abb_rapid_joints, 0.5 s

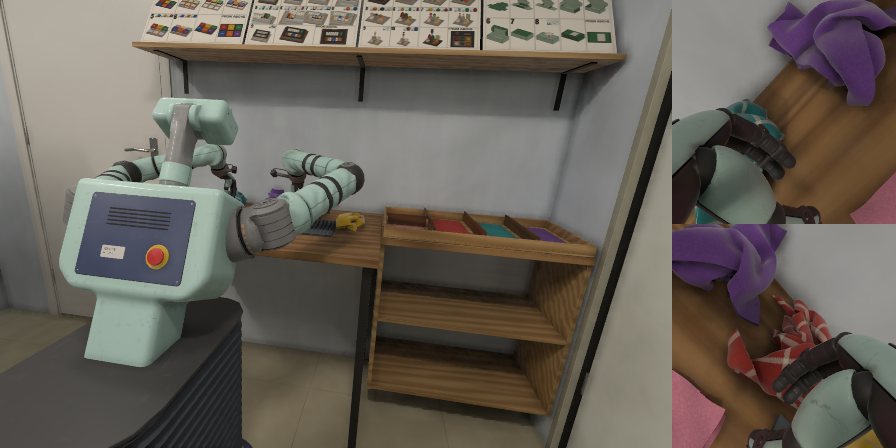R joints 123 62 -80 89 100 -85 81, 704 -146 879, 0 0 -100, 100 3 0, 33, tips 13 16 104, 17 63 105, 3 62 105. L joints 112 55 -61 87 96 -102 88, 706 131 880, -1 0 -100, -100 -3 1, 34, tips 13 -16 104, 17 -63 105, 3 -63 105. Torso joints 53. Base. Camera -534 -474 1158, 95 13 -27, 15 -99 6
T_ROB_R: MoveAbsJ [122.9,62.0,-80.3,88.5,100.3,-84.7,81.0], vmax, fine, tool0;
T_ROB_R: g_MoveTo 33.5;
T_ROB_R: Set_thumb [12.8,16.4,104.2];
T_ROB_R: Set_index [17.4,62.7,105.3];
T_ROB_R: Set_middle [3.3,62.3,105.1];
T_ROB_L: MoveAbsJ [111.8,55.3,-61.1,86.5,96.1,-101.5,88.4], vmax, fine, tool0;
T_ROB_L: g_MoveTo 34.4;
T_ROB_L: Set_thumb [12.5,-15.9,104.2];
T_ROB_L: Set_index [17.5,-62.7,105.2];
T_ROB_L: Set_middle [3.3,-63.1,105.1];
Set_torso [52.9];
Set_base [0.0,0.0,0.0];

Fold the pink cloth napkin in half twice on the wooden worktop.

T_ROB_R: MoveAbsJ [123.2,62.1,-80.2,88.6,100.3,-84.9,80.9], vmax, fine, tool0;
T_ROB_R: g_MoveTo 35.0;
T_ROB_R: Set_thumb [12.9,15.5,104.2];
T_ROB_R: Set_index [17.4,63.3,105.3];
T_ROB_R: Set_middle [3.4,62.8,105.1];
T_ROB_L: MoveAbsJ [112.0,55.7,-61.0,86.8,96.5,-101.8,88.5], vmax, fine, tool0;
T_ROB_L: g_MoveTo 35.6;
T_ROB_L: Set_thumb [12.7,-15.0,104.2];
T_ROB_L: Set_index [17.4,-62.4,105.2];
T_ROB_L: Set_middle [3.3,-63.8,105.1];
